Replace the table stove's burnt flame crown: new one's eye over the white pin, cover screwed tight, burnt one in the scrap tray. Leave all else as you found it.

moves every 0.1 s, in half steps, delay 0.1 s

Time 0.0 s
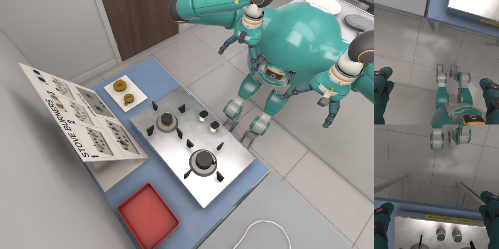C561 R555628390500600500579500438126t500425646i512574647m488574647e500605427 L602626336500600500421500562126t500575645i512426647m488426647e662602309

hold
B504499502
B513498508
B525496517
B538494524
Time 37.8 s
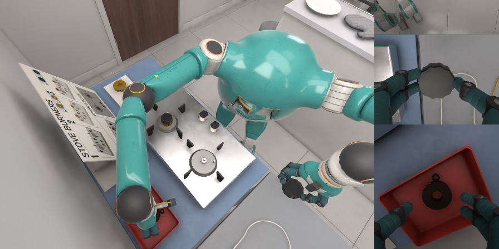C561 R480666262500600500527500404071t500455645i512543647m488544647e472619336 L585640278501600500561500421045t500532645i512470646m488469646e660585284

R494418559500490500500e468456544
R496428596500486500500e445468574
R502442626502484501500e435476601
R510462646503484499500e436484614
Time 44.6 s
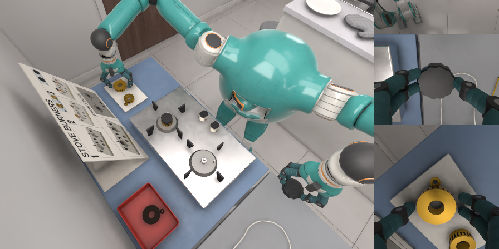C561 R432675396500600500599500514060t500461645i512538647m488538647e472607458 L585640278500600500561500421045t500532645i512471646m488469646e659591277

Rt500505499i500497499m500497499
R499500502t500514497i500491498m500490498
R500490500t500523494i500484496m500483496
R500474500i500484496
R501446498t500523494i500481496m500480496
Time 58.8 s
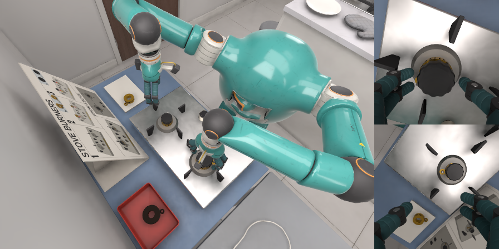C561 R480635356500600500493500400072t500455645i512544646m488544647e454602421 L524657304500600500411500545067t500543646i512458647m488458647e593600275

L499498502500386500500
L500500500500384500500
L500500500500384500500
L500500500500386500500
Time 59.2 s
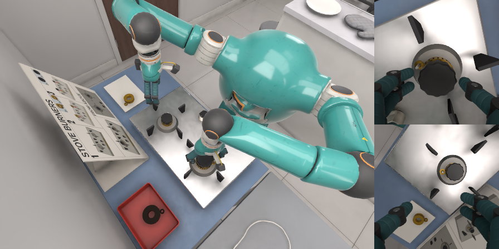C561 R480635356500600500493500400072t500455645i512543646m488544647e454602421 L524657304500600500408500460066t500543646i512458647m488460646e593596276

L499502502500386500500
L500500500500386500500
L502500501500384500500e502470514
L502500501500384500500
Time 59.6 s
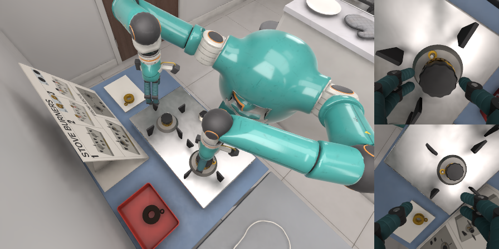C561 R480635356500600500493500400072t500455645i512544646m488544647e454602421 L524657304500600500472500404067t500543646i512459647m488459646e593592278

L500498500500394500500
L498500499500434500500
L498500499500476500500
L500500500
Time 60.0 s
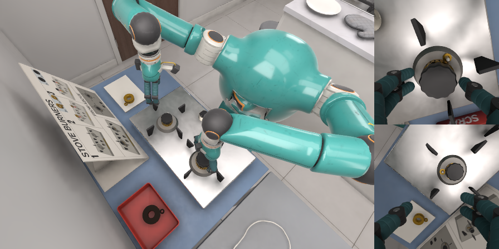C561 R480635356500600500493500400072t500455645i512543646m488544647e454602421 L524657304500600500534500406067t500543646i512459647m488459646e594587281

hold
Lt500496500i500504500m500504500
L501500498500504500500t500488500i500512500m500512500
L502500496i500512500m500512500
L500500496500506500500t500488500i500512500m500512500
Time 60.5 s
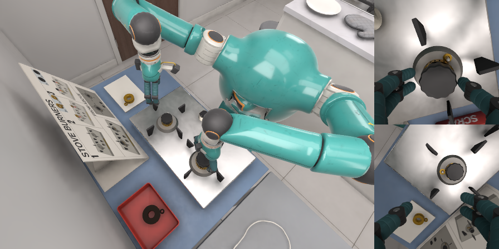C561 R480635356500600500493500400072t500455645i512544646m488544647e454602421 L524657304500600500533500406059t500539646i512462647m488462647e594587281

L499500497500512500500t500497499i500501500m500501500
L500500500500526500500t500489497i500506498m500508498
L500500500500542500500t500480493i500513496m500514496
L500500500500574500500t500479493i500515496m500516496
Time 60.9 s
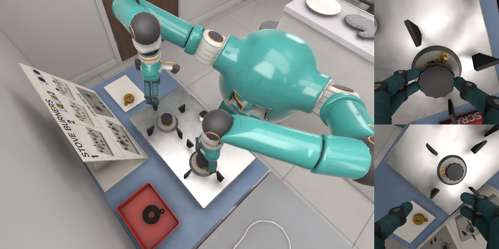C561 R480635356500600500493500400072t500455645i512543646m488544647e454602421 L524657304500600500522500403049t500533646i512468647m488467647e594588280

L500498500500602500500t500476492i500518495m500520495e500518491
L502498501500612500500t500477493
L501498503500614500500
L502498501500616500500
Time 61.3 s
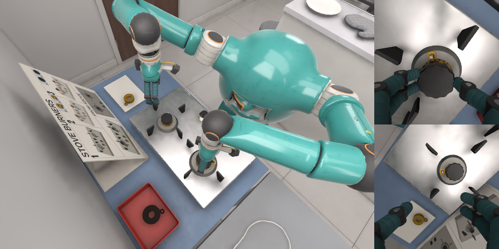C561 R480635356500600500493500400072t500455645i512543646m488544647e454602421 L524657304500600500455500410046t500532645i512469646m488468646e594592278

L502498501500616500500
L502498501500616500500e499516493
L502498501500616500500
L502498501499616502500
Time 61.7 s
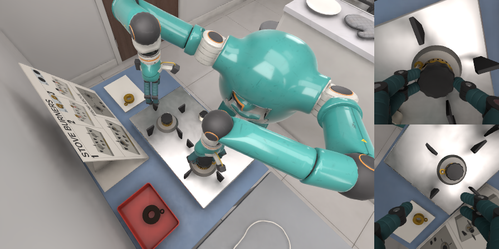C561 R480635356500600500493500400072t500455645i512544646m488544647e454602421 L524657304500600500403500477046t500532645i512469646m488469646e593597275

L502498501499616502500
L502498501500614500500
L502498501500614500500e495518496
L502498501500616500500
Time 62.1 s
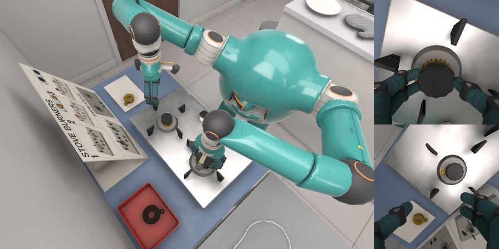C561 R480635356500600500493500400072t500455645i512544646m488544647e454602421 L524657304500600500420500560046t500532645i512469646m488469646e592603274

L502498501500616500500
L502498501500616500500e497514497
L502498501500616500500
L502498501500616500500
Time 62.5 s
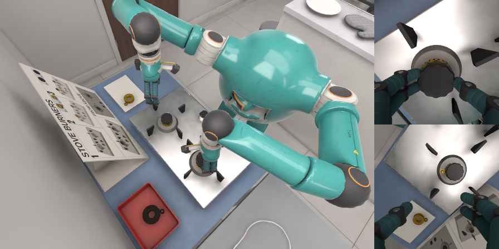C561 R480635356500600500493500400072t500455645i512543646m488544647e454602421 L524657304500600500496500600046t500532645i512469646m488469646e592607273

L503498499500614500500
L500498500500614500500
L500498500500616500500e498508499
L502498501500616500500
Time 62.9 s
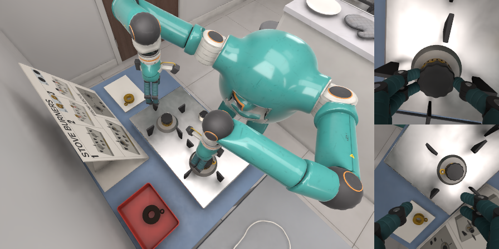C561 R480635356500600500493500400072t500455645i512543646m488544647e454602421 L524657304500600500574500568046t500532645i512469646m488469646e590611272

L502498501500608500500
L502498501500566500500
L502498501500524500500
hold
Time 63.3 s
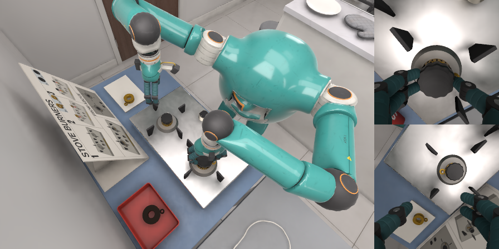C561 R480635356500600500493500400072t500455645i512543646m488544647e454602421 L524657304500600500600500502046t500532645i512469646m488469646e590613272

hold
L502498501500498500500t500482495i500514497m500514497
L501496503500496500500t500494499i500505499m500505499
Lt500501500i500499500m500499500
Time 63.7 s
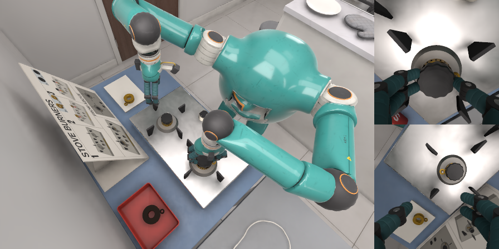C561 R480635356500600500493500400072t500455645i512544646m488544647e454602421 L524657304500600500600500500046t500532645i512469646m488468646e590613272

L500496500500492500500t500502500i500498500m500498500
L500496500500470500500t500503500i500497500m500498500
L500498500500444500500t500504500i500496500m500497500
L500500500500416500500t500509500i500492500m500492500
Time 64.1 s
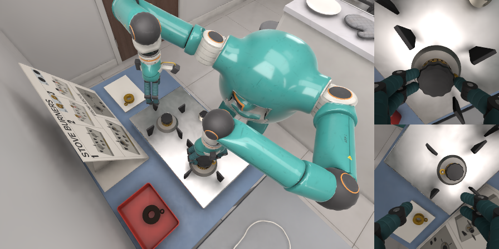C561 R480635356500600500493500400072t500455645i512543646m488544647e454602421 L524656304500600500599500511051t500535645i512467646m488466647e590612272

L500502500500396500500t500509500m500493500
L500500500500386500500t500505500e505480502
L500498500502384501500
L500500500502386501500
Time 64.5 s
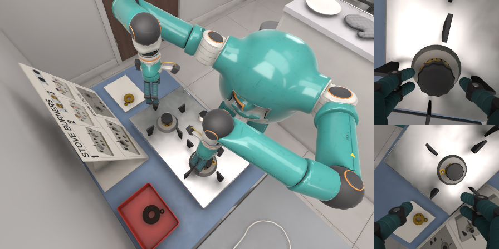C561 R480635356500600500493500400072t500455645i512543646m488544647e454602421 L524656304500600500558500582067t500543645i512459646m488459647e591609272

L500500500500386500500
L498500499500384500500e505478504
L500500500500384500500
L500500500500386500500
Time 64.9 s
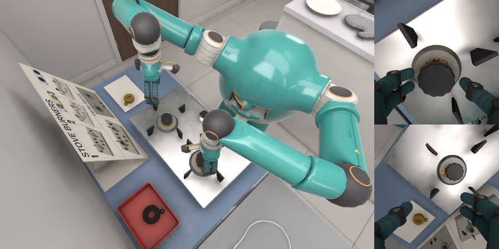C561 R480635356500600500493500400072t500455645i512544646m488544647e454602421 L524656304499600500474500597067t500543645i512459646m488459647e592606273

L500500500500386500500
L498500499500384500500
L500500500500386500500e503474508
L500500500500386500500
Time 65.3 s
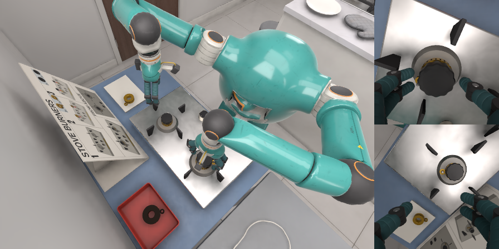C561 R480635356500600500493500400072t500455645i512543646m488544647e454602421 L524657304500600500409500542067t500543645i512459646m488459647e592602274

L500498500500384500500
L500500500500384500500
L500500500500386500500e504474511
L502500501500386500500
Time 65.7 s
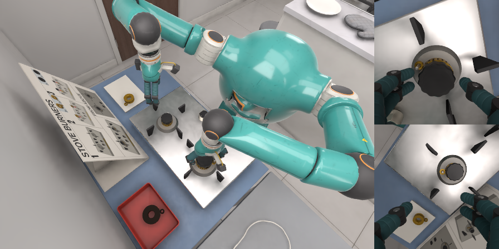C561 R480635356500600500493500400072t500455645i512544646m488544647e454602421 L524656304500600500410500457067t500543645i512459646m488459647e593597276

L503498499500386500500
L501500498500386500500
L500500500500384500500
L499500502500384500500e502470516
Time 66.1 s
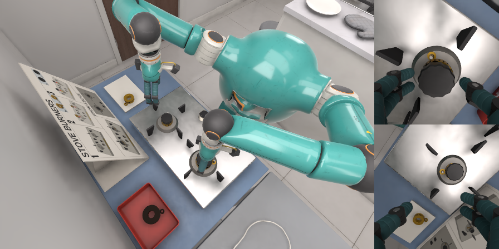C561 R480635356500600500493500400072t500455645i512543646m488544647e454602421 L524656304500600500475500403067t500543645i512459646m488459647e594592278

L500500500500394500500
L500500500500434500500
hold
hold
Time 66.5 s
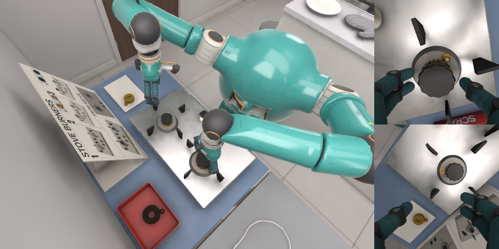C561 R480635356500600500493500400072t500455645i512544646m488544647e454602421 L524656304500600500536500407067t500543645i512459646m488459647e594587281

L500500500500500500500
hold
Lt500496500i500504500m500504500
L500500500500502500500t500488500i500512500m500512500
L500502500500504500500t500488500i500512500m500512500
L498502499500506500500t500488500i500511500m500512500
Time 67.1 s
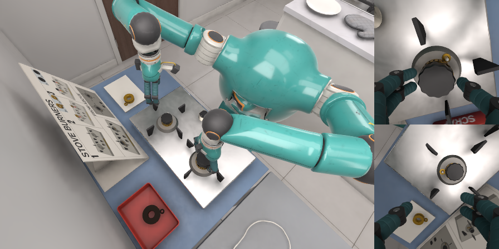C561 R480635356500600500493500400072t500455645i512544646m488544647e454602421 L524656304500600500536500407060t500539645i512463646m488462647e594587281

L497502501500512500500t500498500i500501500m500501500
L499502502500526500500t500490497i500505498m500506498
L500502500500544500500t500481494i500512497m500512497
L500500500500574500500t500477493i500515496m500515496
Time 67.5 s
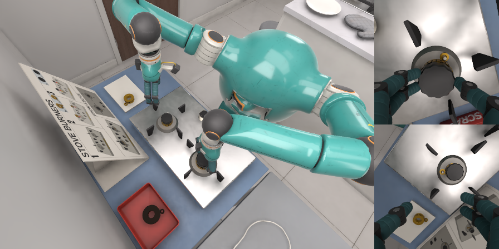C561 R480635356500600500493500400072t500455645i512543646m488544647e454602421 L524657304500600499521499402047t500534645i512469646m488469646e594587280

L497500501500602500500t500476493i500517496m500518496
L499498502500614500500e498520490
L498498504500616500500
L498498504500616500500
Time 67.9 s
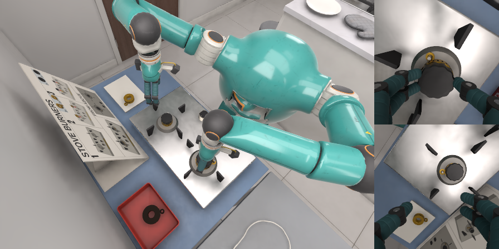C561 R480635356500600500493500400072t500455645i512543646m488544647e454602421 L524657304500600499448499414045t500533645i512471646m488469646e594592278

L499498502500618500500
L500498504500618500500
L500498504500616500500e496518494
L500498504500616500500
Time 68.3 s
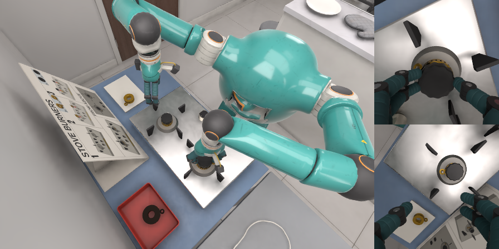C561 R480635356500600500493500400072t500455645i512543646m488544647e454602421 L524657304500600499401500485045t500533645i512471646m488470646e593598275

L503498503500618500500
L503498503501618498500
L503498503501616498500
L503498503500616500500e498518495
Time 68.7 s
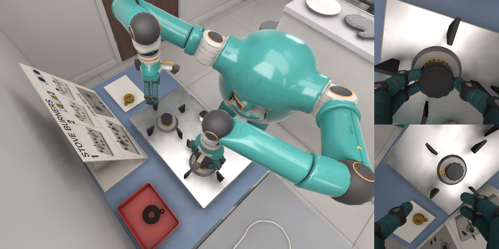C561 R480635356500600500493500400072t500455645i512543646m488544647e454602421 L524657304500600500426500567045t500533645i512471646m488470646e592603274

L504498502500618500500
L504500502500618500500
L504500502500616500500e497516497
L503498499500616500500
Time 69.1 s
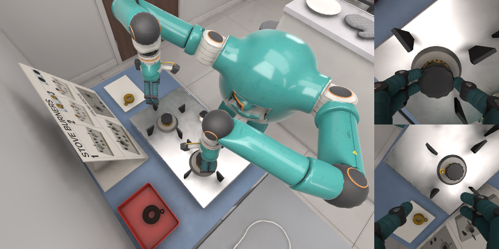C561 R480635356500600500493500400072t500455645i512543646m488544647e454602421 L524657304499600500504500600045t500532645i512471646m488469646e591607273

L503498499501616498500
L503498497500616500500
L503500497500618500500e499512497
L502500496498618499500
